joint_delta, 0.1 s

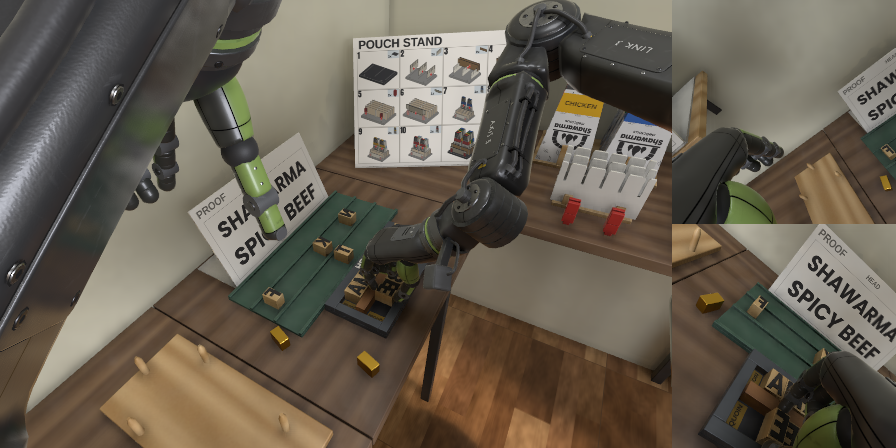R joints 94 37 -119 132 32 -79 110, 409 -110 40, 8 0 -100, 100 0 8, 15, tips 15 26 124, 15 69 125, 7 45 63, -10 42 56, -22 42 51. L joints 98 32 -56 110 72 -114 67, 448 116 352, 0 0 -100, -100 0 0, 96, tips 15 12 123, 21 -106 124, 4 -106 125, -13 -107 122, -28 -104 102. Torso joints 354. Base. Camera 240 256 514, 44 -63 -64, -85 -52 -7

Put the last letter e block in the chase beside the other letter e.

R500500500500500500500506t500495500i500504500m500500501r500499501l500500501 B500500500
